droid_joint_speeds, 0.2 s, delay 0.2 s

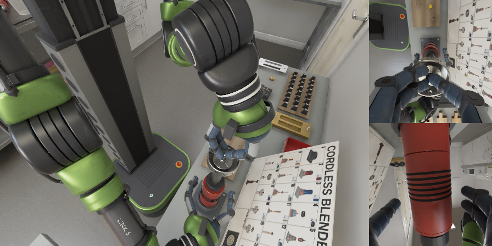R joints 13 22 28 -89 80 -46, 478 -81 899, -32 94 -14, -95 -32 -1, 92, tips 0 -55 146, 12 54 147, -12 54 146. L joints -42 15 110 -26 -93 -146, 475 -70 1102, 0 0 -100, 100 2 0, 0, tips 0 6 144, 12 -11 147, -12 -7 146. Torso joints 772. Base. Camera 521 -265 1434, -38 47 -79, 78 63 0

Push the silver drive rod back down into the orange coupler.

[0.00, 0.01, -0.01, 0.00, 0.00, 0.00, 0.27, 0.000, 0.000, 0.000, 0.000, 0.000, 0.000, 0.000, 0.000, 0.000, -0.01, -0.01, -0.02, 0.00, 0.03, 0.02, 1.00, 0.000, 0.000, 0.000, 0.000, 0.000, 0.000, 0.000, 0.000, 0.000, 0.000, 0.000, 0.000, 0.00]
